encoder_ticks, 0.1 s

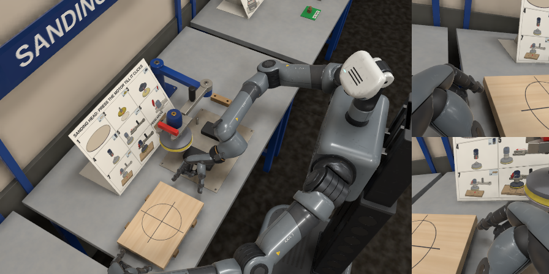R joints 69 23 -68 97 -151 62 -58, 508 222 910, 8 70 -71, 98 -20 -8, 61, tips 17 -7 123, 28 97 126, 6 43 75, -13 40 67. L joints 28 57 16 51 91 -91 -13, 551 543 904, -10 -70 -71, -99 6 8, 59, tips 17 5 124, 28 -97 126, 6 -44 75, -13 -40 67. Torso joints 604. Base. Camera 193 858 2119, 22 -56 -80, -93 -37 1
2828,2307,1277,3147,328,2752,1387,61,17,-7,123,28,97,126,6,43,75,-13,40,67,2364,2699,2227,2624,3078,1012,1900,59,17,5,124,28,-97,126,6,-44,75,-13,-40,67,604,0,0,2048

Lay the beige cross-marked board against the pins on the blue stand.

2811,2280,1254,3104,295,2721,1398,55,17,-4,123,28,97,125,6,43,75,-13,40,68,2340,2674,2225,2646,3068,1041,1898,57,17,4,124,28,-97,125,6,-44,75,-13,-40,68,604,0,0,2048
